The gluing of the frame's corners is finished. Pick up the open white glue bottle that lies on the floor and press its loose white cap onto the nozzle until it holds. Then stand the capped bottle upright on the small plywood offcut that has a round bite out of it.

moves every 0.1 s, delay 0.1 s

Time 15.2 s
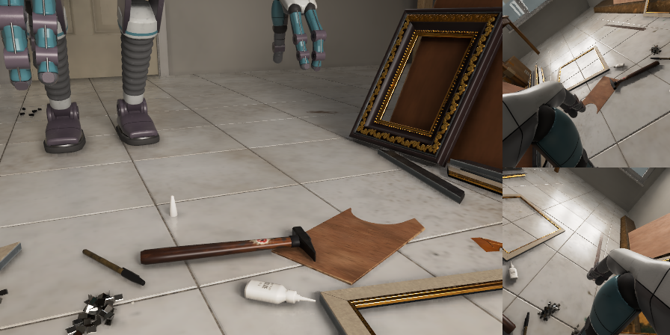C518 R442512384500600501536501407119t521487652i530630654m506630655e333474465 L523520497500600499464501593119t521513652i530370654m506370654e496455635

hold
Li499500500m500502500
Li497500500m500524498
Li494500500m500554482
Li493500499m502565454
Lm503546449
Lm502519465
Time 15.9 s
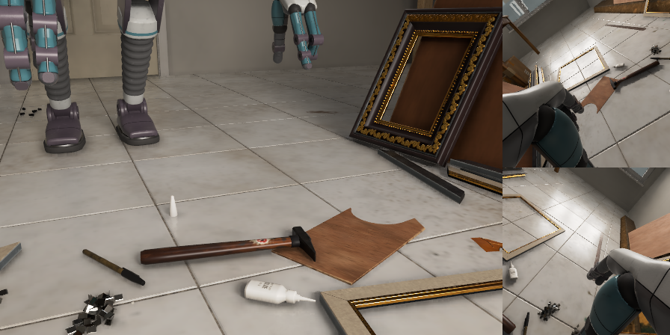C518 R442512384500600501536501407119t521487652i530630654m506630655e333474465 L523520497500600499464501593089t521514652i523373654m507436621e496455635

hold
Lm500502492
Lm500500494
Ri499500500m500498500
Ri497500500m500476498
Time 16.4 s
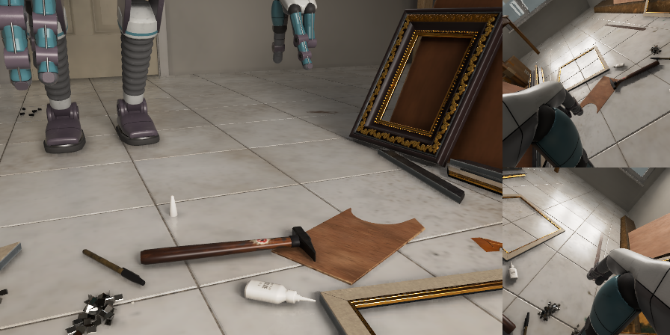C518 R442512384500600501536501407119t521487652i530630654m506630655e333474465 L523520497500600499464501593084t521514652i522374654m508446593e496455635

Ri494500500m501446482
Ri493500499m502435454
Rm502454449
Rm502481465
hold
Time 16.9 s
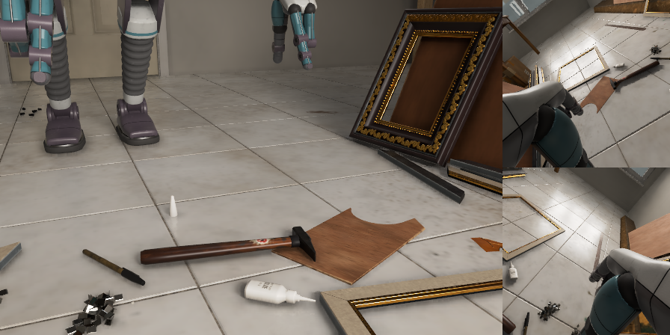C518 R442512384500600501535501407085t521486652i522626654m508557605e333474465 L523520497500600499464501593084t521514652i522374654m508445593e496455635

Rm500498492
Rm500500494
R500503500m500500496e507509508 L500503500
R500510500e517524521 L500510500e502506500
R501519501e525536530 L500518500e502512499
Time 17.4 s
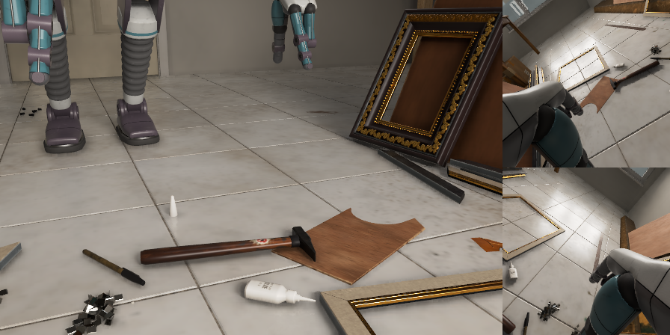C518 R442512384500600501536501407083t521486652i522625654m508554593e335478469 L523521497500600499464501593084t521514652i522374654m508445593e497456635

R501523499e527538531 L500523500e501515499
R500522499e527534529 L500523499e500515499
R500519500e525528527 L500520500e500513499
R500514501e524521526 L500513500e500508500
Re518512520 L500506501
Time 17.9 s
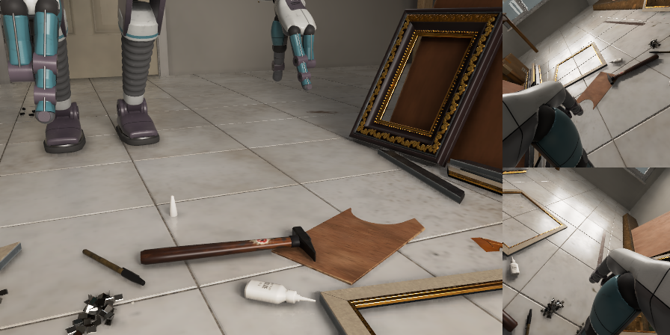C518 R442523384501600502536501407083t521486652i522625654m508554593e348493483 L523532497500600500464500593084t521514652i522374654m508445593e497463634

R500502500
hold
hold
hold
R508502499500502499500t500502501i499498501e500498494 L492502492500501500500t500499501i499502501
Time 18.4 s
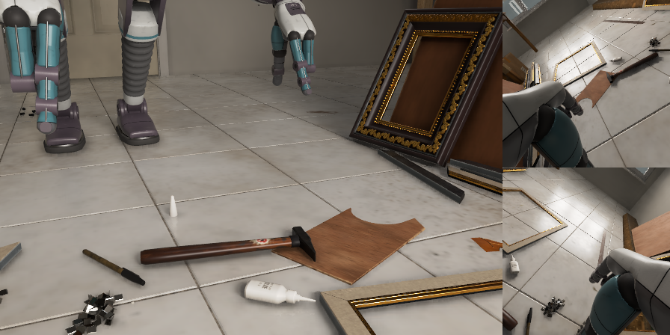C518 R442524384500600501536501407083t521486652i522625654m508554593e351494486 L523532497500600500464501593084t521514652i522374654m508445593e497463635

R518505498500504498500t500505501i500494500e500496487 L483504483t500495501i500506500
R528510497500506497500t500508501i500491500e504494480 L474506473500502500500t500492501i500509500
R534512496500508495500t500510501i500491500e513496484 L468507467500503500500t500490501i500509500
R537514495500510494500t500511501i500491500e517496485 L465508464500504501500t500489501i500509500
R538516496499510494500i500490500e517494483 L464508464500504501500t500492499i500510500
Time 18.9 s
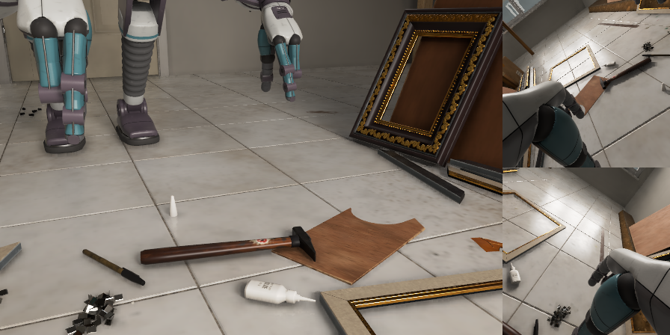C518 R455528383506600501526500403067t522497655i522614655m508554593e355492478 L511535486500600500467500595068t522503655i522386655m508445593e492474623

R537517495499510494500t500505499i500490500e515492479 L465509464500504501500t500494499i500510500
R538518495500511493500t500507499i500490500e516491478 L464509464499504501500t500493499i500510500
R537519495500511493500t500509499i500489500e519491479 L465511464499504501500t500491500i500511500
R536521495499511493500t500510500i500489500e525494488 L465512465499504501500t500490500i500511500
R537522496499512493500t500510500i500495500e534498500 L465514465500505501500t500490500i500505500
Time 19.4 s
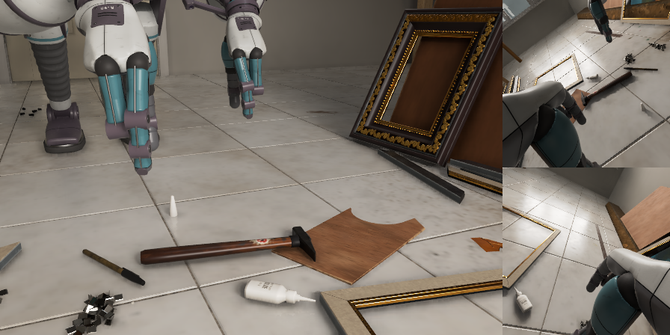C518 R474537380516599499507497400046t522509653i522597655m508554593e365488468 L493540467499600499474500597047t522491653i522403655m508445593e484486606

R537524496500512493500t500511500i500497500 L466516465500505501500t500489500i500503500
R536526496500512493500t500499500 L466518466499505501500t500501500
R534529495499512493500t500503500i501492499m500500499 L467520467499504501500t500497500i501509499m500500499
R533532497499513492500t500501500i500499500m500500501e539493503 L469525469499504501500t500499500i500501500m500500501
R531536498499513492500t500505500m500500501e532486488 L471529471500505501500t500495500m500500501
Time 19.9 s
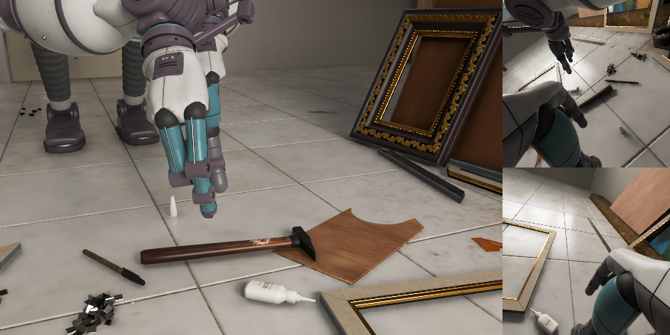C518 R493550377526596494485498401034t522518653i522589654m508554592e387486471 L476550450498600500482500598034t521482653i522411654m508445592e476494589

R524538497499512493500t500505500e527483480 L476533476500505500500t500499500i499498500
R518538497499511494500t500507499i500494499m500500498e526482481 L482534482499504500500t501492499i501508499m500500498
R510532499500508496500t500501500i499500500m500500499e521485486 L489532490499503501500t500499500i500499500m500500499
R504524500500505497500t500501500i500502500e514489490 L496525496t500497500i499500500
R500513500t500499500m500500501e506495494 L499514499t499500500i499496500m500500501
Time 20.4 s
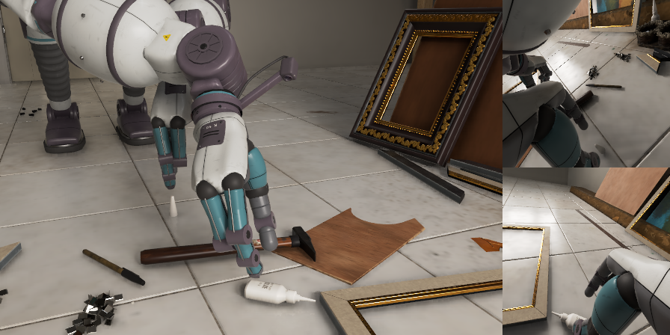C518 R503568376534593487467499405028t522524653i522590654m509554592e399478462 L466566441497600500489500599028t522476653i522411654m508446592e473496580

R501504500500501499500i500501500 L500505500
R500500500 Li500498500
hold
L500500500
hold
Rt500501500i500499500 Lt500499500
R501502501 L500502501t500495500i500504500
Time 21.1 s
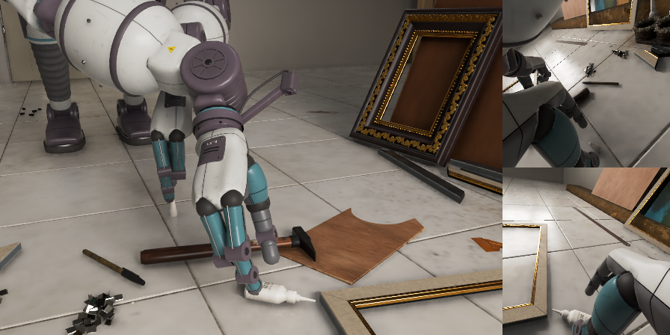C518 R503570376535593487466500406029t522524653i522592654m509554593e399478462 L466568440497600500489500599029t521476653i522408654m508446593e473496580

R502503503t500506499i500494499m500500499e501498497 L500503502i500507500
R503504504t500501500i500499500m500501500e501496495 L501505503t500496500i500505500
R501505503t500502500i500498500e501496495 L501505502t500497500i500504500
R501505503t500510499i501491499m500500498e502497496 L501505502t500497500i500503500
R501505502t500500501i500500501m500500501e502497496 L500505501t500497500i500504500
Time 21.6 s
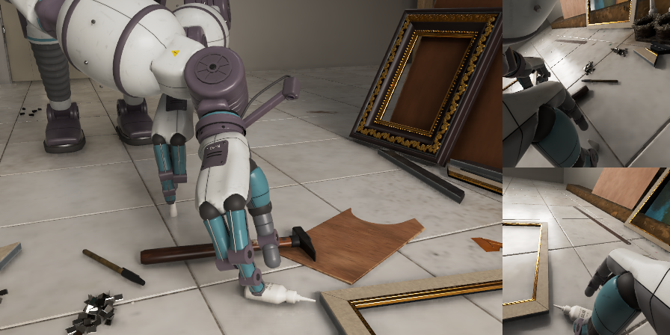C518 R504572378535593487466499406021t522529652i522587654m509555592e400477460 L467570441497600500489500599019t521469653i522415654m508446593e473496580

R501505501t500505499i500495499m500500499e502496495 L500505501t500499500i500502500
R501506501t499495501i499505501m500500501e503495495 L500506501t500491498i501508498m500500498
R500505501m500500501e502496495 L500505501t500499500i500501500m500500501
R500504500t500496501e502496496 L500505500t500495499i500505499m500500499
R500504500i500501500e502496496 L499505500t500503501i500497501m500500501
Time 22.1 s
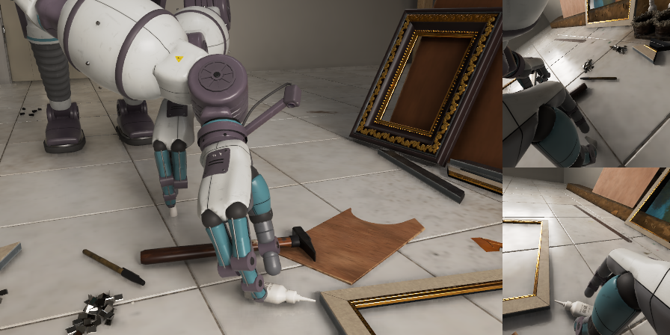C518 R504575378535593487466499406024t521527653i522589655m509554593e401475458 L467573442497600500489500599012t522464652i523420654m508446592e473496580

R500504500e503496495 L500505500t500497500i500502500m500500499
R500504500e502496495 L500504500t500503501i500497501m500500501
R500504500e502496496 L500503500
R500504500e503496496 L500503500
R500503500e503496496 L500504500e509499499
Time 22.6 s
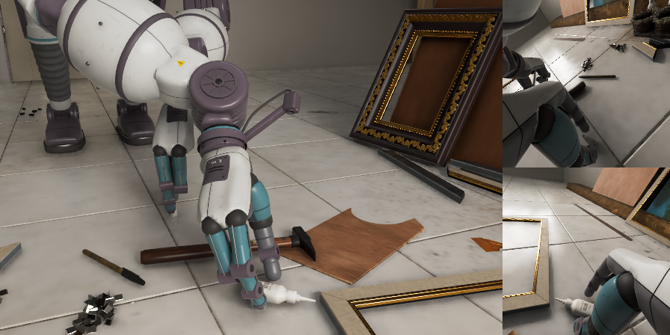C518 R504577378535593487466499406024t521527653i522589655m509554593e403473456 L467575442497600500489500599014t521466653i523418655m508446593e473496580

R500504500e503496496 L500504500i499499500e511498498
R500504500e503496497 L501504500e507499499
R500504500e503496497 L499503499e501499499
R500500500e499501501 L500499500
Re499503503
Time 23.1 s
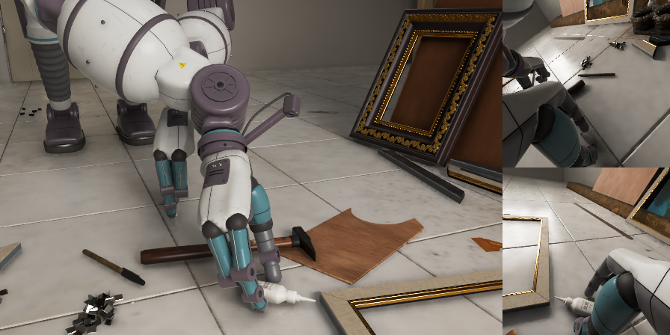C518 R504578378535593487466500406024t522527653i522589655m509554593e403471454 L467576442497600500489500599015t521467653i523417655m508446593e476496579

R500500500
hold
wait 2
L500501499
L500502498500501500500
L500503498
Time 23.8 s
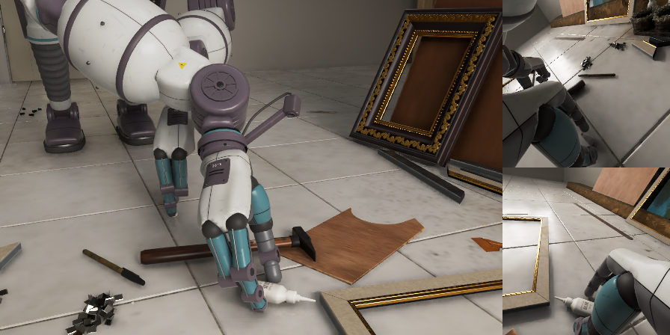C518 R504578378535593487466499406024t522527653i522589655m509554593e403472455 L467576442497600500489500599015t521467653i523417655m508446593e476496579

L500504500
L500504501
L500504500
L500504500
L500504500
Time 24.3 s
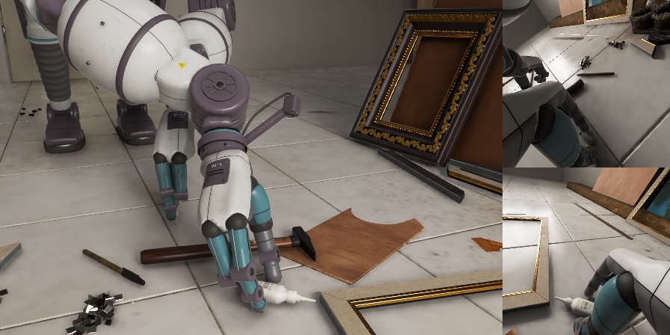C518 R504577378535593487466499406024t522527653i522589655m509554593e403472455 L467578441497600500490500599015t521467653i523418655m508446593e476496579

L500500501
hold
hold
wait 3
L501500499
Rt500502500i500497500 L502499498500499500500t500498500i500501500
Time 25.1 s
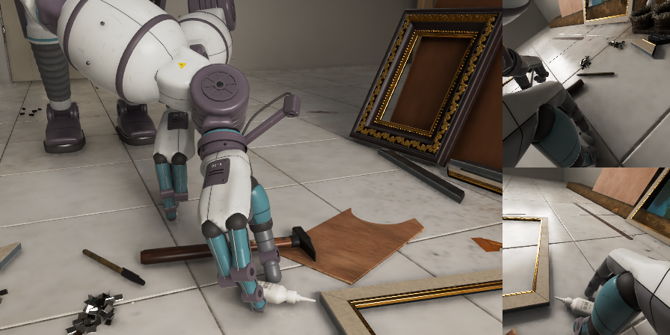C518 R504578378535593487466499406024t522527653i522589655m509554593e403472455 L467578441497600500490500599015t521467653i523417655m508446593e476496579

Rt500506500i501494500 Lt500495500i501504500
Re500498496 L501499499t500495500i501505500
Rt500505500i501494500 Lt500495500
Rt499505500i500495500 Lt500496500i500504500
Rt499504500i500495500 Lt500496500i500504500
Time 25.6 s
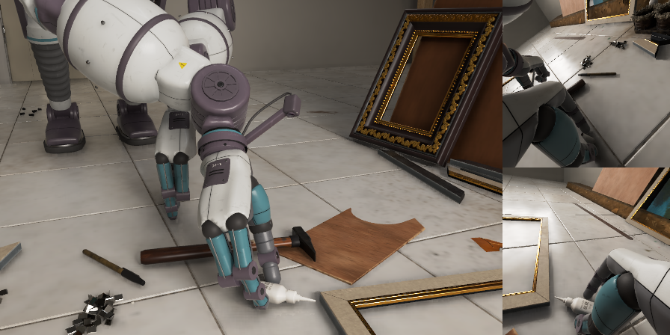C518 R504577378535593487466499406015t522533653i523582655m509554593e403471454 L467577441497600500489500599007t522461653i524422655m508446593e476497578

Rt499505500i500494500 Lt499496500i500504500
Rt500504499i500496499 Lt500496500i501505500
Rt501513496i502488496m500500497 Lt500496500i501505500
Rt502521493i503481493m500499496 Lt500495500i500505500
Rt501514496i502487496m500499496 Lt500498499i500502499
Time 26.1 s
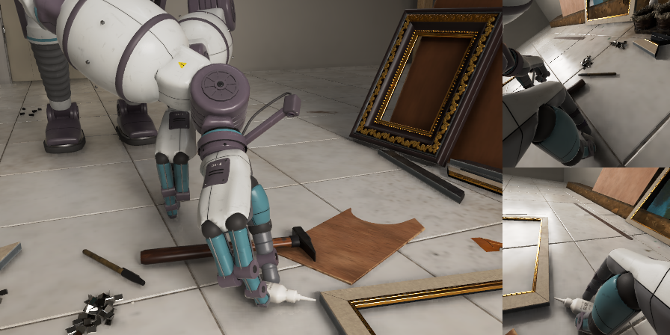C518 R504578378535593487466499406010t521536653i523578655m509555591e403471454 L467577441497600500489500599000t521456654i524428655m508446593e476497578

Rt501510498i501491498m500500496 Lt501494498i501505498m500500497
R500498500m500500496 L500499501t501493497i501506497m500501496
R500492501501498497500m500500496e484500491 L500490501500500501500t501493498i501507498m500500496
R499485502502495493500m500500496e468502485 L503479501499499503500m500500496
R499480504504492489500t502511497i502489497m500500496e455504483 L510468498499497504500m500500496
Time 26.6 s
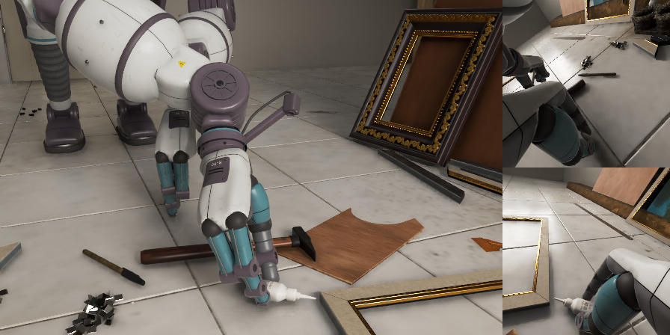C518 R504576378538592488467501405010t521536653i523578655m509554585e397472451 L467575441496600499489500599000t521455653i524429655m508446589e477496580

R500478509505490486500t502513496i502486496m500500496e451506486 L518462497499496505500m500500496
R501479512505489485500t502516496i503484495m500500497e452505489 L524459494499496506500
R501481514505489484500t502518495i503482494m500501497e458504491 L527461494500496506500m500500496
R502484515506488484500t502520494i503480493 L529464493500496506500
R503486516506488484500t503522493i503478492m500501499 L530465493500496506500t502493498m500500496
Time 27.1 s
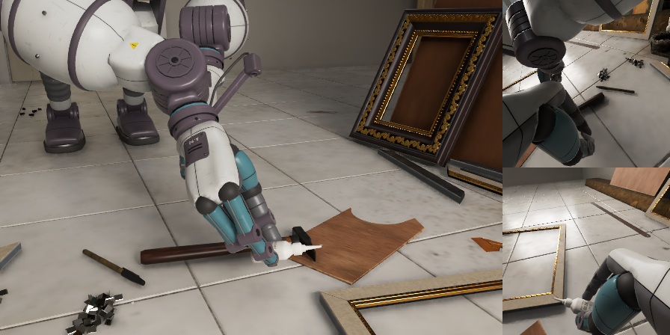C518 R506565384559581502485513402009t521536653i524578655m509555579e376474446 L477556439487599497482500598000t521455653i524429655m509446583e486494581

R504487517506488484500 L532466493499496506500
R504488518506489484500 L532468492499496506500i501506498m500499498
R503489517505489484500 L533470492499496506500
R504490518505489484500 L534471491500496506500
R504491518506489484500 L535472491500496506500
